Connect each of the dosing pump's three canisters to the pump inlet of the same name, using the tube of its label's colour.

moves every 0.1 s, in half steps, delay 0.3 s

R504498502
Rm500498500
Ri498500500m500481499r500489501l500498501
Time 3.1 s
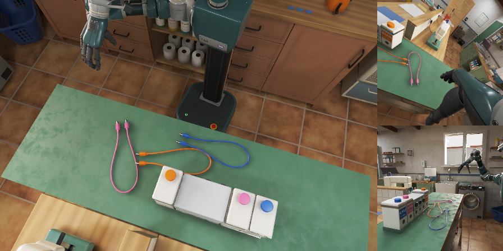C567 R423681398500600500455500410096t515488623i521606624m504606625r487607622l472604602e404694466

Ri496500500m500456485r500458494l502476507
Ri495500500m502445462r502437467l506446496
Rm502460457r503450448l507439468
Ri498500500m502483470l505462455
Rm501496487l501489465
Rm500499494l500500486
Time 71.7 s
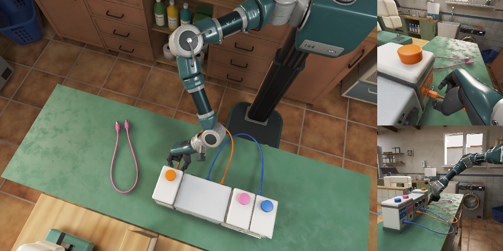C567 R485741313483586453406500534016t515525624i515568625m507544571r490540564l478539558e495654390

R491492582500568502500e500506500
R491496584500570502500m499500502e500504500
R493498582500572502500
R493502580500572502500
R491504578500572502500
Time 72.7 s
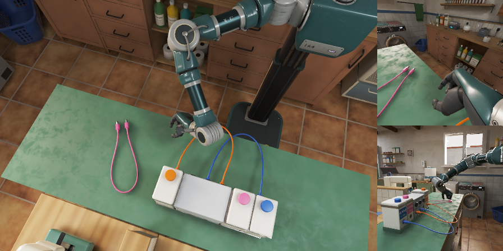C567 R480736351447585495491500600016t515525624i515568625m506543574r490540566l479539559e493656396

R489500566502570502500
R485500568502570502500
R483502570502570502500
R483500572500570502500
R485500572500570500500e491500542
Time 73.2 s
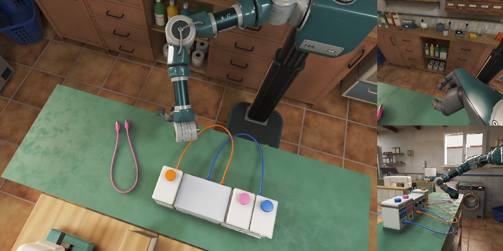C567 R477736367452584524545500589016t515525624i515568625m506543574r490540566l479539559e491659401

R485500572500570500500
R483502574502570500500
R483502576502570502500
R481500578502568502500
R479500580502568500500
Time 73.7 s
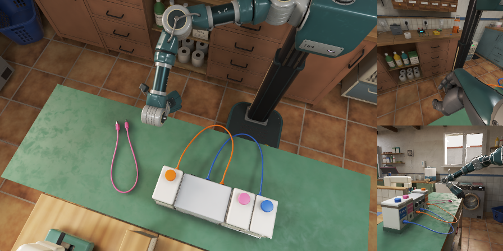C567 R472737388478584550591500541016t515525624i515568625m506543574r490540566l479539559e489659416

R477502584502570500500
R477502588502568500500
R481502586500562500500
R485502578500552500500
R491500556500536502500
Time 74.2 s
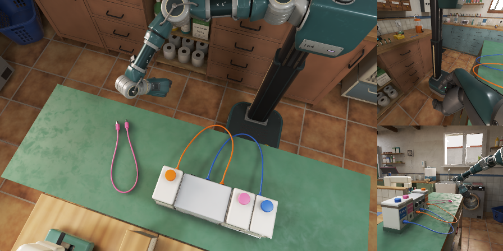C567 R467738409511582556598500481016t515525624i515568625m506543574r490540566l479539559e489659431

R498498528500518500500
R504498506500504500500
hold
R504498500
hold
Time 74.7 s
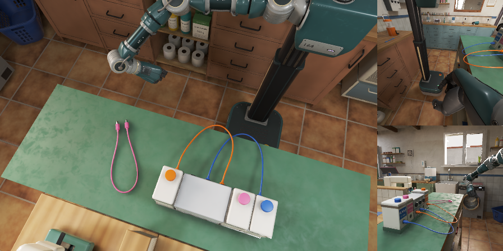C567 R465738421526582551589500455016t515525624i515568625m506543574r490540566l479539559e489658438

B499497504
B497492510
B495485518
B493479525
B492473533
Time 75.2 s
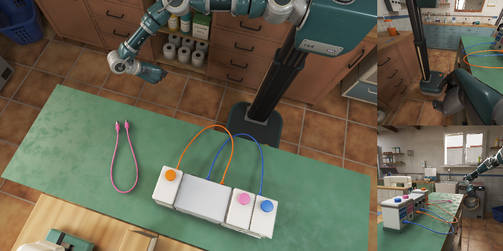C567 R465738419525582551590500457016t515525624i515568625m506543574r490540566l479539559e488658438

B491468539
B490464545
B488460549
B487457553
B487455556
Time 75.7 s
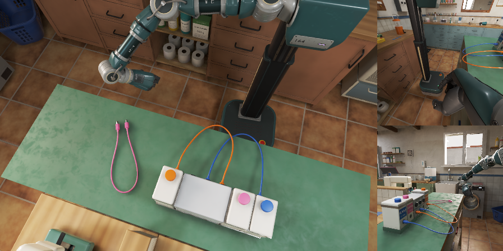C567 R454738409518582554595500468016t515525624i515568625m506543574r490540566l479539559e476658430

B487453558
B487453559
B487453558
B487454557
B488456554
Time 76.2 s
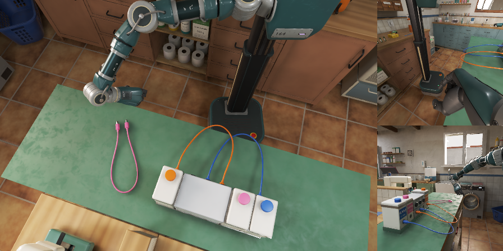C567 R440738390508582556599500487016t515525624i515568625m506543574r490540566l479539559e457658415

B488459551
B489462546
B490466541
B492471535
B493477529
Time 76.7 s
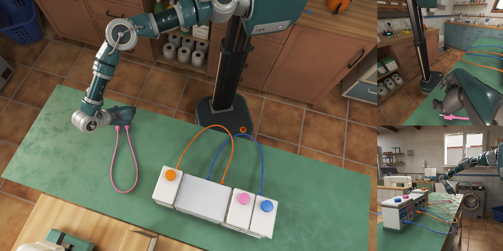C567 R431738371498582557600500504016t515525624i515568625m506543574r490540566l479539559e445658400

B494483522
B496490514
B498495506
hold
hold
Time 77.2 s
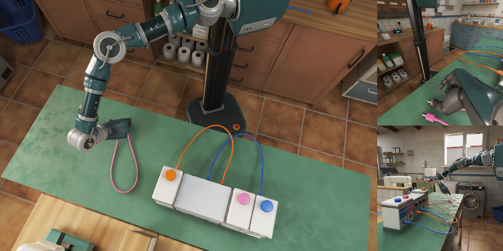C567 R427738358492582556599500515016t515525624i515568625m506543574r490540566l479539559e437658388

hold
hold
R502532504
R504564506498498500500
R504572506
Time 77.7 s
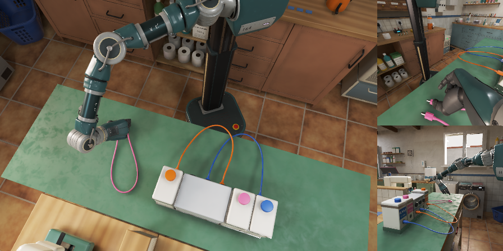C567 R427738358491582556599500515016t515525624i515568625m506543574r490540566l479539559e436658386

R502556504
R502530502
hold
hold
hold
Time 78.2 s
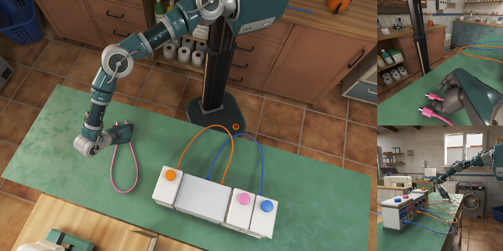C567 R427752358491582556599500516016t515525624i515568625m506543574r490540566l479539559e441666380

hold
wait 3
R504496504
hold
hold
R502498504
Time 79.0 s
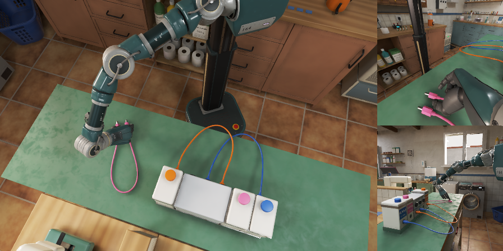C567 R427752358491583556599500516016t515525624i515568625m506543574r490540566l479539559e441666380

hold
R504506510500498500500
R506520522
R504530526500496500500
R502534518500498500500
R504530506
R504522502
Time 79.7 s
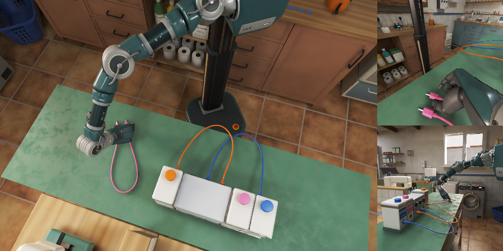C567 R428756361490583556598500518016t515525624i515568625m506543574r490540566l479539559e441667380

R502510502
R502504504
Rt499503500i500497500
Rt500509498i501491498m500500498r500501498l500500498
Rt500514497i502486497m500500497r500500497
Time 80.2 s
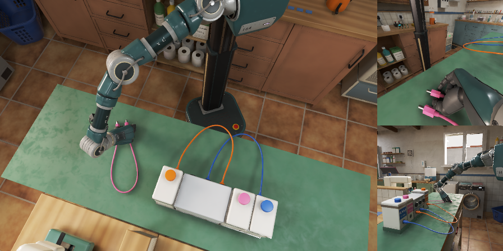C567 R428760361490582556598500518016t516525624i515568625m506543574r490540566l479539559e443671378

Rt500516496i502483495m500500497r500500497l500500497
Rt501524491i503477490m500500497r500500497
Rt503534484i506469483m500500497r500500497l501500498
Rm500500497r500500497l501501498
R504500504t503535483i507468483m500500497r500500497l501501498
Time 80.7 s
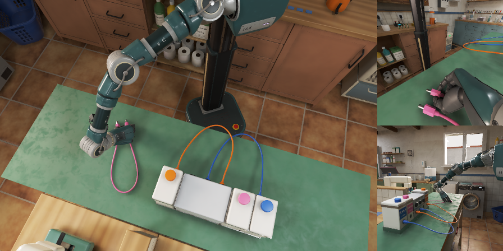C567 R427760361490582556598500518004t517533623i516560624m506543570r490540562l479539556e443671378

Rm500500497l500500498
R504498504m500500497r500501497l500500498
R504488504m500500497l500500498
R504472504
R504450502t502531485i506469484m500501498r499501499l500501499
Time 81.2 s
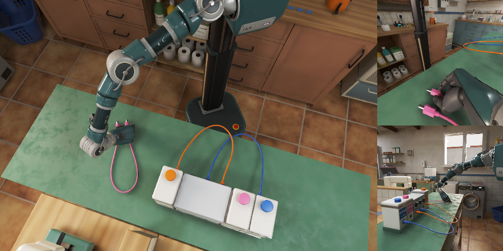C567 R428760361490582556598500518003t517534623i516559624m506544566r490540558l479540553e443671378

R508432498t501524490i505476489r499501499l500501499
R516418490t499516494i503483494m500501498r500501498l500501498
R522416488t499513495i502486495m500501499r500501499l500501499
R518442492r500502499
Rt501518494i504481493
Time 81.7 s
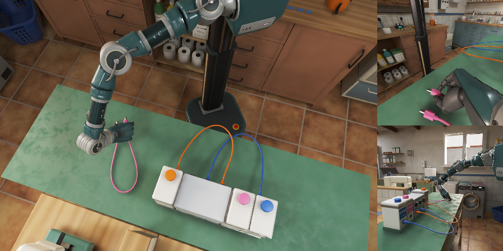C567 R429748360490583555598500518004t517534623i516560624m506545562r490542556l478541551e438661384

Rt501516495i503483494r500501500
Rt501514496i502485495
Rm500500501
Rt502515495
Rt502517494i503483494
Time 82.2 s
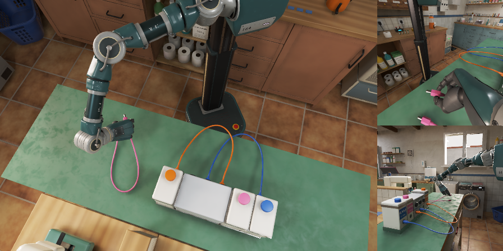C567 R431741358490583555598500518005t515533623i517560624m506545562r490544555l478542550e436658387

hold
hold
hold
hold
hold
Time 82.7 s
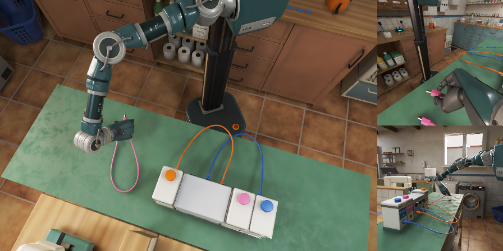C567 R431741359490583556598500518005t515533623i516560625m506545563r490544555l478542550e436658387

R514492504500478500500
R524486508498458500500
R532482506498446500500t503519494i502482493
R530484508498446500500t503517495i502484494
R530486506500446498500
R528486506500446498500t502517494
R530486504498446498500
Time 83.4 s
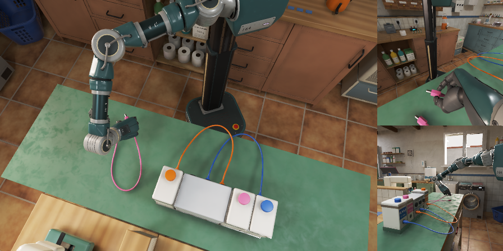C567 R435739359475583550589500545004t516533624i516560625m506545563r490544555l478542550e435656388

R530486506498448500500
R532488504500448500500
R532490500500446498500
R536492498500446498500
R536492498500446498500
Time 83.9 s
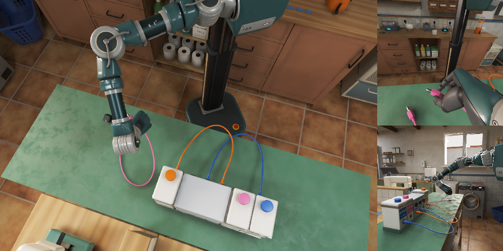C567 R440736359457584534563500578004t517533624i516560625m506545563r490544555l478542550e435656389

R538492496500446498500
R538494494500448498500
R540496490500448498500e508500480
R540496488500446498500e512500478
R542494483500446498500
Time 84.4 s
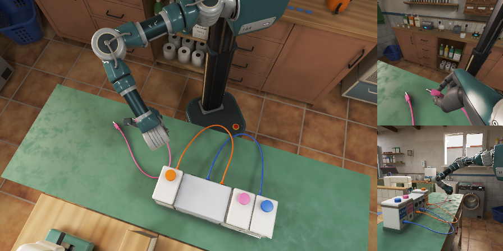C567 R448734357448585511520500598004t517533624i516560625m506545563r490544555l478542550e436656386

R546496481500446500500
R550496479500446500500
R554498475500446498500
R558498471500448498500
R564498465500448498500
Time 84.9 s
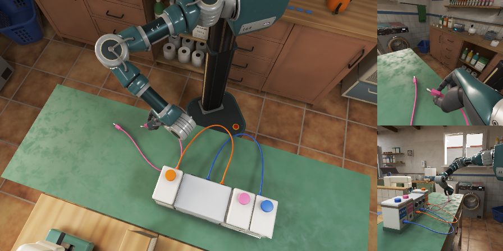C567 R460733351450585484468500595004t517533624i516560625m506545563r490544555l478542550e440658379

R573496457500446500500
R583494447500446500500e543506445
R589496443500452498500e555496437
R591498441502456498500e565480431
R591500443500464498500e571478433
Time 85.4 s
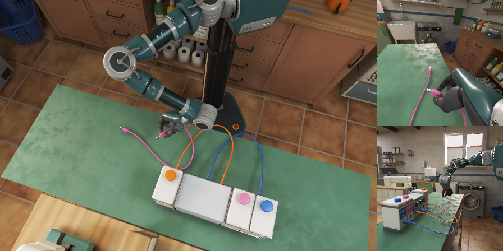C567 R476733341464586464428500570004t517533624i516560625m506545563r490544555l478542550e449661368

R589502443500470500500e571490441
R579514445500476500500e565504453
R565530445500480500500
R537546456500484498500t501519493i503481493
R512552468500488498500t501523491i504478491
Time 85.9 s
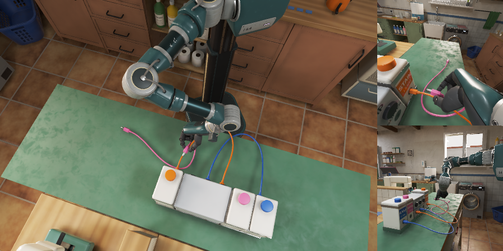C567 R500733325478586455409500542004t517533624i516560625m506545563r490544555l478542550e466658352

R494546480500490500500t502527488i505474488
R494534488500492500500t504530486i506470485
R498518494t506533483i507467482
Rt505526488i505473487m500500499
Rt503518493i503480492r500500499
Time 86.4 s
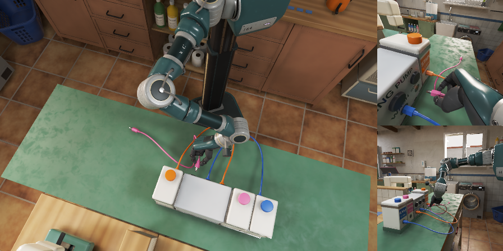C567 R506743315484587453405500532004t515534624i516560625m506545563r490544555l478542550e472662349

Rt503515495i503483494
Rt503516495r499500500
Rm500500501
hold
R500500502
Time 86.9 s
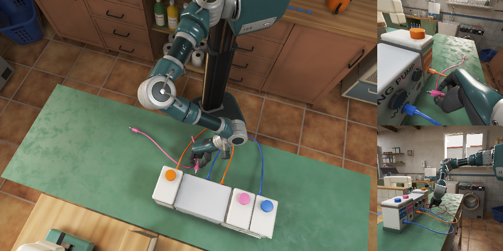C567 R505746314485587453405500530004t515534623i516560625m506545562r490543555l478542550e473663349

Rt504518494
hold
hold
hold
hold
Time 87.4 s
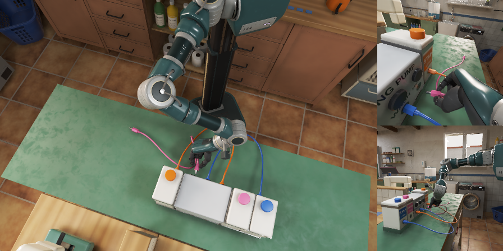C567 R505746314485587453405500530004t515533624i517560625m506545563r489543555l478542550e473663349

hold
hold
hold
Rt504517494
hold
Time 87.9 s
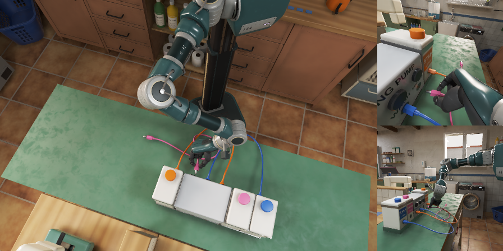C567 R505746314485587453405500530004t516533624i517560625m506545563r489543555l478542550e473663349

hold
hold
hold
hold
hold
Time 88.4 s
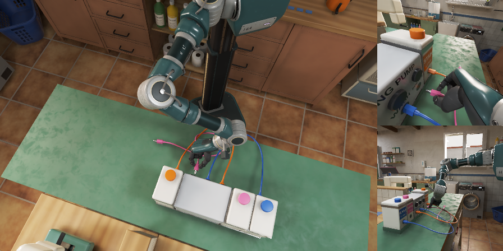C567 R505746314485587453405500530004t517533624i517560625m506545563r489543555l478542550e473663349

hold
hold
hold
hold
hold
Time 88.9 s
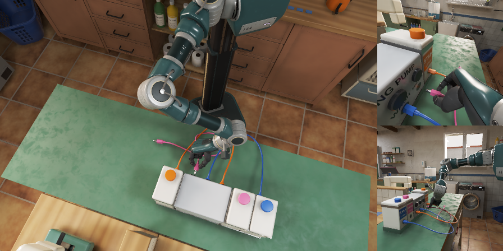C567 R505746314485587453405500530004t517533624i517560625m506545563r489543555l478542550e473663349

hold
hold
hold
hold
hold
